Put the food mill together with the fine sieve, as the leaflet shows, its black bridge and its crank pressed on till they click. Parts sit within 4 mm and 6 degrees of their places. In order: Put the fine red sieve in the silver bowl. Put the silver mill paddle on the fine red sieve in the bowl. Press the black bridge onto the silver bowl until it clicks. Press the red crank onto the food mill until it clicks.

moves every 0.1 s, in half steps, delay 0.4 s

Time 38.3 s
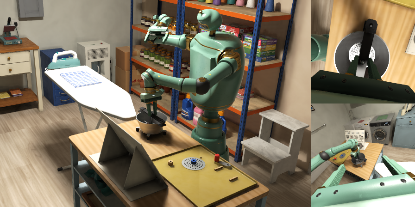C524 R503635796473546415406507534110e499650900 L505718706512597481417500444027e568669699

hold
L503506499
L503512499
L503516502e501518506
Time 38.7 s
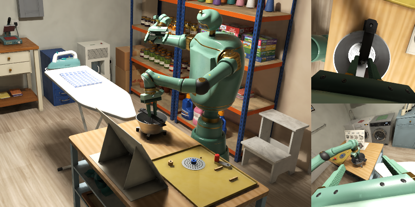C524 R503635796473546415406507534110e499650900 L505718706512597481417500444027e568669699

L503516502
hold
L504514500
hold
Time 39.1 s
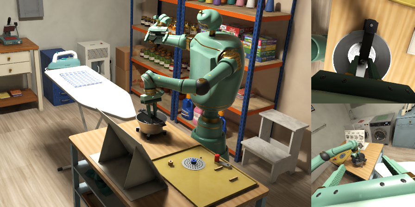C524 R503635796473546415406507534110e499650900 L504720706512597481417499444027e568670699

hold
L504508500
L504504500
L504498500
L504496500
L503494502
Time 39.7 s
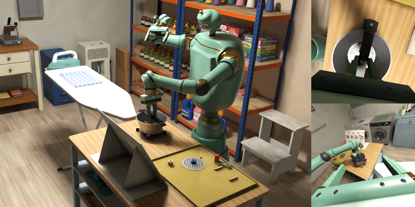C524 R503635797473546415406507534110e499650900 L504720706512597481417499444027e568671700

hold
hold
hold
hold
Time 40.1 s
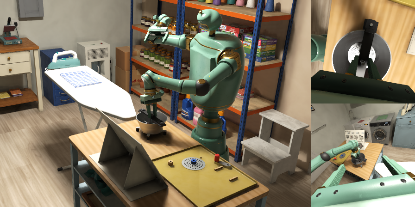C524 R503635796473546415406507534110e499650900 L505720706512597481417499444027e568671699

hold
hold
L502494501501500498517
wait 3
L505490496500502500500
L516472489497506501500
L535462470491512499500
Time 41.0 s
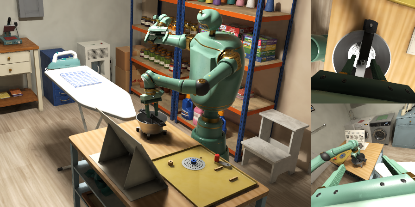C524 R503635796473546415406507534110e499650900 L505719706513597481417500444044e568670700

L561468444485520498500
L577482426482526498500
L586494419482528498500
L587502422481530497500
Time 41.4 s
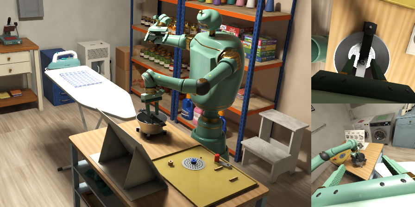C524 R503635796473546415406507534110e499650900 L507716705512597479415499447044e571668696

L587504425481530497500
L586508427479528499500
L587512425479528499500
L587514425481528497500
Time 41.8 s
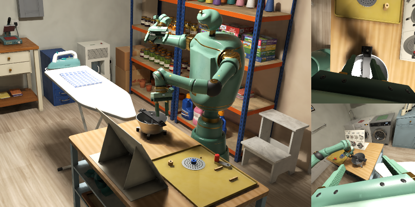C524 R503635796473546415406507534110e499650900 L523712690507594465407494464044e590667685

L582514426481528497500
L581516428479530499500
L582518429479530499500
L583518432479528499500
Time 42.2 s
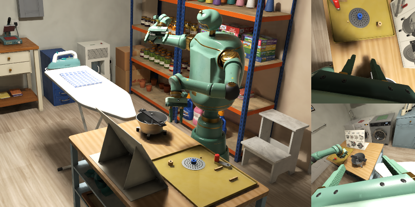C524 R503635796473546415406507534110e499650900 L541714675499587451402491485044e613667680

L583522432479530499500
L581522431481530500500
L580522430481530500500
L579520431482528498500
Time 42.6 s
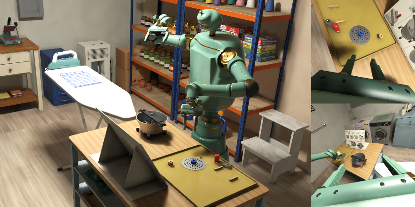C524 R503635796473546415406507534110e499650900 L560719658488578439401492510044e636657681

L574518435484526499500
L563516445486522500500
L547512459490516501500
L527508477493510500500
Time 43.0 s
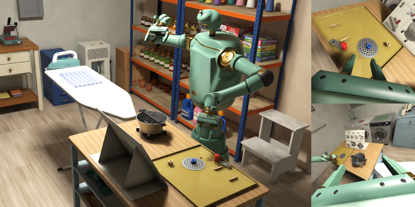C524 R503635796473546415406507534110e499650900 L575723645476571433405495530044e649644685

L511502490
hold
L500498500
hold
